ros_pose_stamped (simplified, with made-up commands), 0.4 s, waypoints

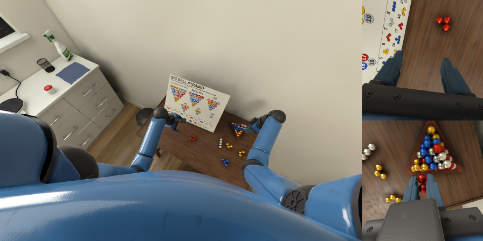R 514 -369 107, 10 22 -97, 83 -56 -4, 17. L 472 72 119, 21 -42 -88, -92 22 -32, 68. Base. Head 9 62. Camera 94 9 903, 47 7 -88, 15 -99 0
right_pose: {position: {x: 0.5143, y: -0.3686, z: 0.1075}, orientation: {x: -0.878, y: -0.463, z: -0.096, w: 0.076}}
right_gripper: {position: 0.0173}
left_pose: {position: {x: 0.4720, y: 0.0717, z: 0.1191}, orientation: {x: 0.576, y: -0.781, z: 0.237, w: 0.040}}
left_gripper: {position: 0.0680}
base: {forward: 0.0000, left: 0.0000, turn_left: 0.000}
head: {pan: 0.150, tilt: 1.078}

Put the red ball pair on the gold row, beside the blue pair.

right_pose: {position: {x: 0.5709, y: -0.3251, z: 0.1063}, orientation: {x: -0.899, y: -0.438, z: 0.021, w: -0.003}}
right_gripper: {position: 0.0000}
left_pose: {position: {x: 0.4722, y: 0.0719, z: 0.1189}, orientation: {x: 0.576, y: -0.781, z: 0.237, w: 0.040}}
